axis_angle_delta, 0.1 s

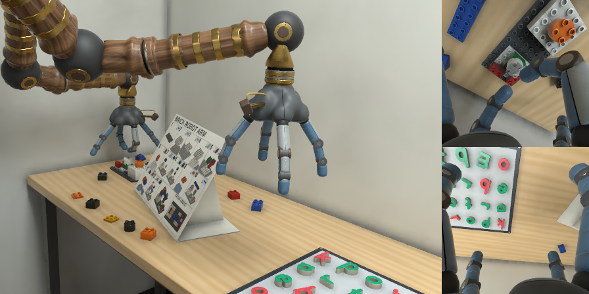R 630 26 269, 0 0 -100, 0 100 0, 195, tips 0 -110 179, 109 0 179, 0 109 179, -109 0 179. L 234 807 84, 0 0 -100, 53 -85 0, 24, tips 0 22 162, 137 0 165, -1 -21 162, -136 0 165. Base. Camera 429 -851 540, 10 96 -25, 99 -9 5

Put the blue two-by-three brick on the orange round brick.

right position: 0.0 0.0 0.0; thumb: 0.0 0.0 0.0
left position: 0.5 -0.2 4.9; rotation: -0.03 0.02 -1.00 2.1; gripper: 4.3; thumb: 0.0 0.8 0.1; index: 0.8 0.0 -0.7; middle: 0.1 -1.1 0.0; ring: -0.8 0.0 -0.7
base: 0.0 0.0 0.0
